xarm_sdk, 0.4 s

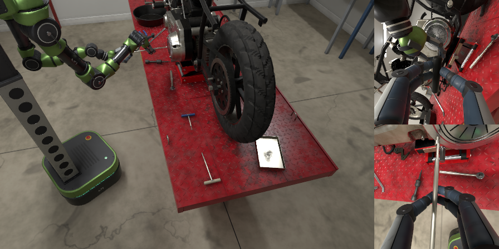R 707 -106 960, 55 -2 -84, -36 -91 -22, 0, tips 0 -6 144, 12 6 146, -12 4 146. L 570 -43 968, 89 -45 8, -5 -25 -97, 10, tips 0 14 144, 12 -13 145, -12 -13 145. Base. Camera -156 -1315 1906, 46 46 -76, 72 -69 2
right.set_servo_cartesian([707.1, -106.1, 960.3, -165.3, -30.2, -29.3])
right.set_gripper_position(0)
right.move_thumb(0.0, -6.0, 144.5)
right.move_index(11.5, 5.5, 146.0)
right.move_middle(-11.5, 4.5, 146.2)
left.set_servo_cartesian([569.6, -43.1, 967.5, -85.4, -14.2, -118.3])
left.set_gripper_position(66)
left.move_thumb(0.0, 13.9, 144.2)
left.move_index(11.5, -13.4, 145.2)
left.move_middle(-11.5, -12.7, 145.1)
base.move(0.0, 0.0, 0.0)

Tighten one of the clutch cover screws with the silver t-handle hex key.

right.set_servo_cartesian([707.5, -106.3, 960.0, -165.3, -30.1, -29.3])
right.move_thumb(0.0, -4.8, 143.9)
right.move_index(11.5, 5.1, 145.9)
right.move_middle(-11.5, 4.3, 145.0)
left.set_servo_cartesian([572.1, -45.0, 965.8, -85.3, -4.8, -117.8])
left.set_gripper_position(0)
left.move_thumb(0.0, -5.1, 135.2)
left.move_index(11.5, 2.8, 138.4)
left.move_middle(-11.5, 4.3, 137.1)
base.move(0.2, 0.0, 0.0)
